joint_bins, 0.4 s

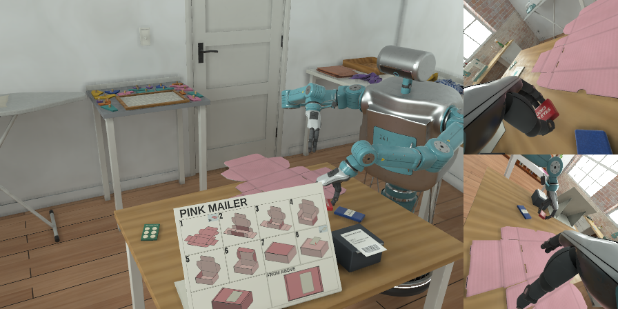R joints 88 60 -53 130 77 -80 31, 489 -190 138, 0 0 -100, 82 58 0, 96, tips 15 -12 123, 21 106 124, 4 106 125. L joints 96 11 -65 48 74 -64 -12, 731 59 63, 0 0 -100, -72 70 0, 36, tips 15 -21 124, 21 -71 126, 4 -72 125. Torso joints 148. Base. Camera 1826 773 801, -62 -68 -41, -74 67 1

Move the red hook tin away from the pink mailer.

128 129 128 128 128 128 128 255 128 128 128 128 128 128 128 128 128 118 179 140 176 130 116 134 54 127 127 128 128 129 128 128 129 128 128 128 128 128
